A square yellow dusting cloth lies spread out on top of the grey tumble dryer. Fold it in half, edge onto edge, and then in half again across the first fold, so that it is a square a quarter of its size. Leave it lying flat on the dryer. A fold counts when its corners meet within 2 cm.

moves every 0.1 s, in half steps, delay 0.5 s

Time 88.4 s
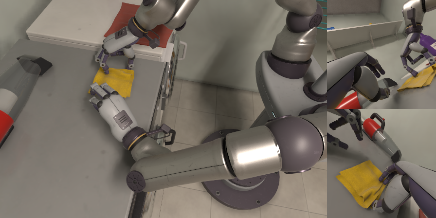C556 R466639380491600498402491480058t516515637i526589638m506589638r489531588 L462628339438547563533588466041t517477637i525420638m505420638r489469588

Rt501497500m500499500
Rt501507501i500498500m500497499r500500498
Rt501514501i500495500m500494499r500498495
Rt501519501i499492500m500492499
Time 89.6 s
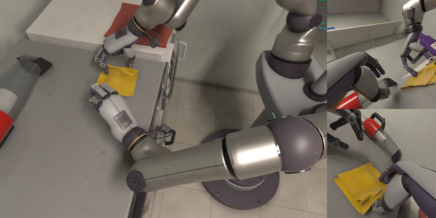C556 R467639380492600498402491480059t516515637i526590638m505590637r489528579 L462628339438547563533588466041t517477637i525420638m505420638r489469588

R494462504502504496500i500499500r500500505
R496460506502508492500t500499500i500502500m500502501r500502509
R498466508502510488500t500494500i501508500m500508501r500502508
R500476508502508488500t500488500i501513500m500513500
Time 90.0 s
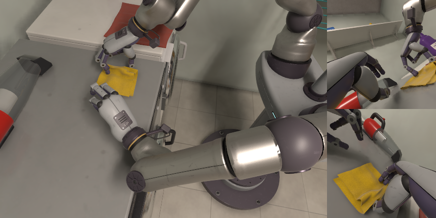C556 R467638380491600498402491480055t517515637i526586638m506587637r489529576 L462628339438547563533588466041t517477637i525420638m506420638r489469588

R502488502502502492500
Rr500500501
Ri500502500
hold
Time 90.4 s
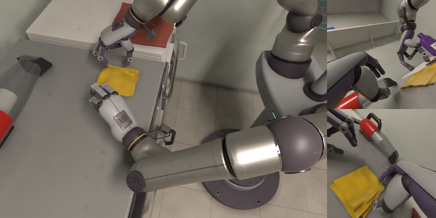C556 R466631382495600499401495484056t517515637i526587638m506588638r489530584 L462628339438547563533588466041t517477637i525420638m506420638r489469588

R500500492500504500500t500507500i500496500m500495500
R504500478500510500500t500507500
R508504460502514502500t500506500i500496500m500495500
R511508446502518502500i500496500m500496500
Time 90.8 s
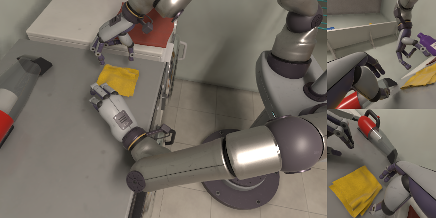C556 R466629382500600500401500486079t517504637i527599638m506599637r489531588 L462628339438547563533588466041t517477637i525420638m506420638r489469588

R511512438500522502500t500505500i500498500r500500499
R511514436500524502500t500501500m500499500r500499500
R511518440500522502500i500498500m500499500r500499500
R510518450500520500500r500500501
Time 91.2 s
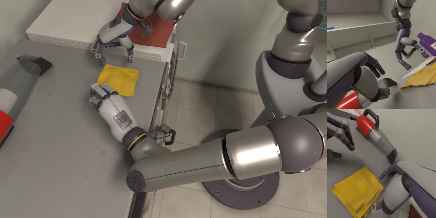C556 R467629379500600500400500491070t517509637i527596638m505595637r489531588 L462628339438547563533588466041t517477637i525420638m506420638r489469588

R506520464500514500500i500499500
R502524484500506500500
R500528498
R502528500
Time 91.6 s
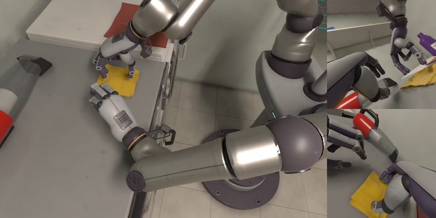C556 R469632366499600500400499507064t517512637i526593638m505592638r489530588 L462628339438547563533588466041t517477637i525420638m506420638r489469588

R500522500
hold
R502506500500500500500
R502506500
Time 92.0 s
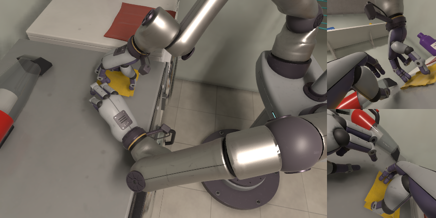C556 R470637360499600500401499516064t517512637i526592638m506592638r489531589 L462628339438547563533588466041t517477637i525420638m506420638r489469588

hold
Rm500501501
Rt500505500i500496500m500496500
Ri500495500m500495500
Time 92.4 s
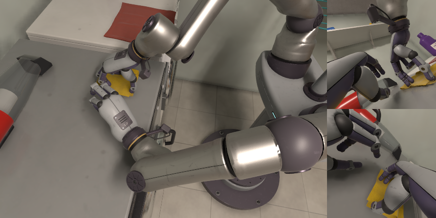C556 R470639360498600500401498516064t517512637i526591638m505591637r489531589 L462628339438547563533588466041t517477637i525420638m506420638r489469588

Ri500498500m500498500r500500499
Rt501518498i499490499m500491498r500499496
Rt502531494i499483498m500484496r500498495
Ri499484498r500499495
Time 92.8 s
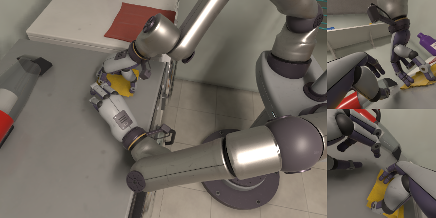C556 R470639360497600500401497516062t517512637i526591638m505591638r489531589 L462628339438547563533588466041t517477637i525420638m506420638r489469588

Rt500512498i499490499m500491499r500499495
Rt499498501m500497501r500499495
Rt499492503i500499501m500500502r500499495
Rt499493503m500500502r500499495
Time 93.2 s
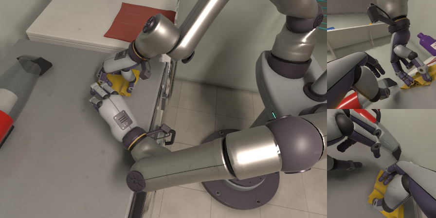C556 R470639360497600500401497516032t518532635i525581637m506580636r489530585 L462628339438547563533588466041t517477637i525420638m505420638r489469588

Rt499494503r500499495
Rr500500496
Rm500500501r500501499
Rt500499500i500499501r500501503
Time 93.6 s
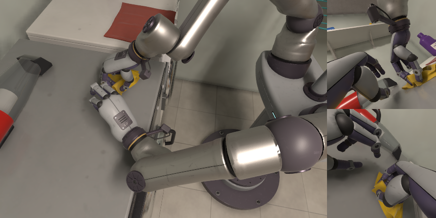C556 R470639360498600500401498516016t517540633i524572636m506572635r489528579 L462628339438547563533588466041t517477637i525420638m506420638r489469588

Rr500501505
Rr500501505
Rt500497500i500502500m500503500r500501505
Rt500490501i501508500m500509501r500501506
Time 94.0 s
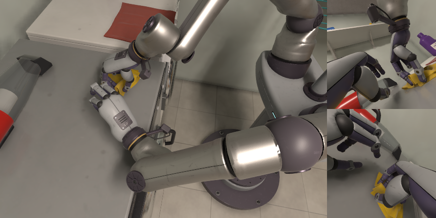C556 R470639360498600500401498516022t516534636i524572637m506571637r489528574 L462628339438547563533588466041t517477637i525420638m505420638r489469588

Rt500486500i501513500m500513500r500501508
Rt500487500i501513500m500512500r500501506
Ri501510500m500510500
Rt500497500i501507500
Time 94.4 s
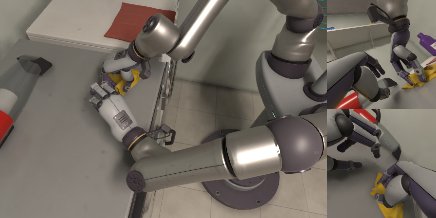C556 R470639360497600500401498516022t516533636i524572638m505571637r489529579 L462628339438547563533588466041t517477637i525420638m506420638r489469588

Rm500504501
Ri500503501
hold
Ri500503500m500502500
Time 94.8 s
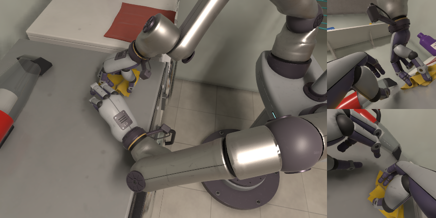C556 R470639360498600500401498516051t516518637i526585637m506585637r489530588 L462628339438547563533588466041t517477637i525420638m505420638r489469588

Rt501505500i500498500m500498500r500500499
Rt501509499i500495499m500496499r500499496
Rt501513499i499493500m500494499r500498495
Rt500508499r500499495
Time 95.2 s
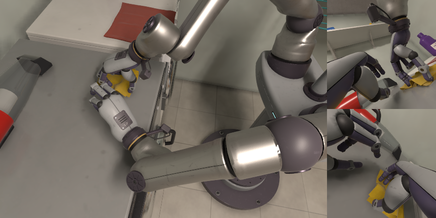C556 R470639360498600500401498516055t516517637i526588638m506588638r489530588 L462628339438547563533588466041t517477637i525420638m505420638r489469588

Rt500503500m500497500r500499495
Rt500499500i500497500m500498500r500499495
Rr500499495
R502498502t500497501i500499500m500500501r500500499
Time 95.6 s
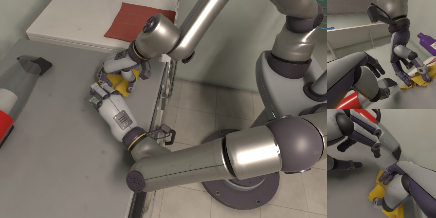C556 R470639360497600500401498516043t517526636i526585637m506585637r489529584 L462628339438547563533588466041t517477637i525420638m506420638r489469588

R504488502t500492501i500502500m500504501r500501505
R502472504t500489501i500505500m500506501r500502510
R498456506t500490500r500502509
R498456512m500503500
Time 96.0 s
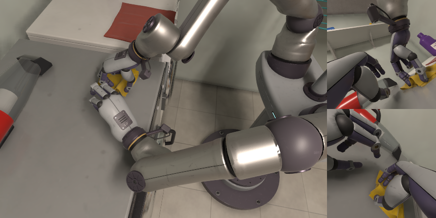C556 R470639360497600500401497516038t517528636i525583638m505581637r489528578 L462628339438547563533588466041t517477637i525420638m505420638r489469588

R498462516
R500478512
R500492504
hold
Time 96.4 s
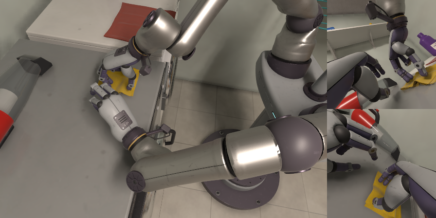C556 R470634361498600500401498516052t517518637i526586638m505587638r489530587 L462628339438547563533588466041t517477637i525420638m506420638r489469588

hold
L496498500496502506500
L492496502490504512500
L488496504486506518500
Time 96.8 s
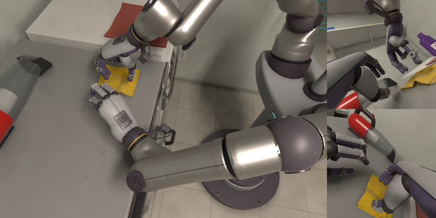C556 R470629363498600500401498516056t517515637i526587638m505588638r489530588 L462628339438547563533588466041t517477637i525420638m506420638r489469588

L486494506482506520500
L484498506482506520500
L484500504482506520500
L486504502484506518500
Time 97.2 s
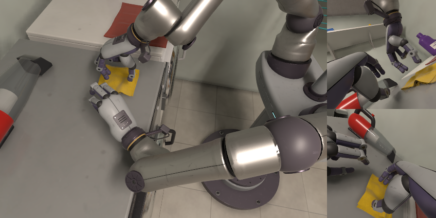C556 R470629363498600500401498516056t517515637i526587638m505588638r489530588 L461628339437547562529588463041t517477637i525420638m506420638r489469588

L492502502488504514500
L496502502492502508500
hold
hold
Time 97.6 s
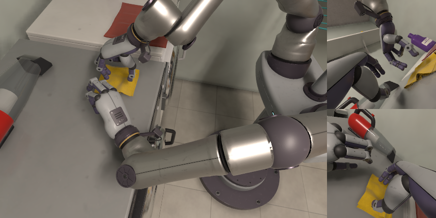C556 R470629363498600500401498516056t517515637i526587638m506588638r489530588 L458627340433545559514585450041t517477637i525420638m506420638r489469588

hold
R500500516500492500500
R500502532500482502500
R502506550500474502500
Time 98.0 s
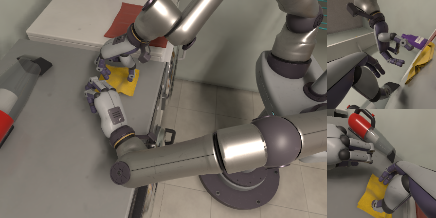C556 R470629363498600500401498516056t517515637i526587638m506588638r489530588 L456628340431544557507583444041t517477637i525420638m506420638r489469588

R503510556500470502500
R501514562500468504500
R501518560498468504500
R504518546498472502500
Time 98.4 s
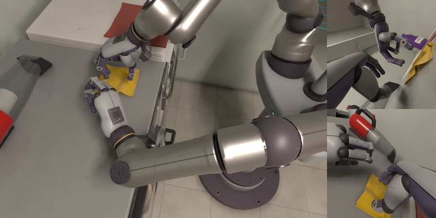C556 R470629366498600500401498510056t517515637i526587638m506588638r489530588 L456628340431544557507583444041t517477637i525420638m506420638r489469588

R502514530498478500500
R500506514500488500500
R500502504500496500500
hold
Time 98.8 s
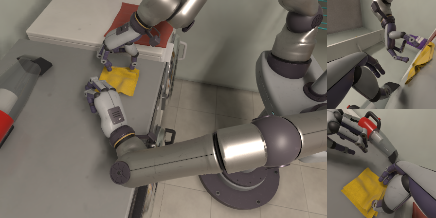C556 R470632378495600500401495487056t517515637i526587638m506588638r489530588 L456628340431544557507583444041t517477637i525420638m506420638r489469588

hold
R500510498500496500500
R498520494500494502500
R498526496500496502500
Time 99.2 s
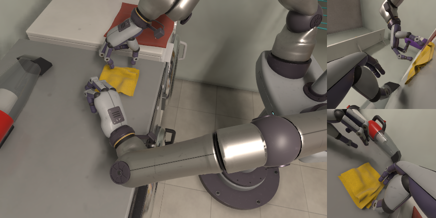C556 R471633382495600499403495476056t517515637i526587638m506588638r489530588 L456628340431544557507583444041t517477637i525420638m506420638r489469588

R500522498
R500518500
R500514500
hold
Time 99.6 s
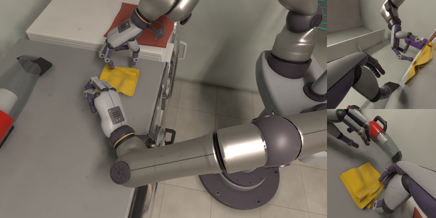C556 R471635382495600499404495474056t517515637i526587638m505588638r489530588 L456628340431544557507583444041t517477637i525420638m506420638r489469588

R502506500t500498500i500503500m500502500
Rt500491500i501508500m500508500
Rt500482500i501513500m500513500
Rt500475499i501515500m500515500
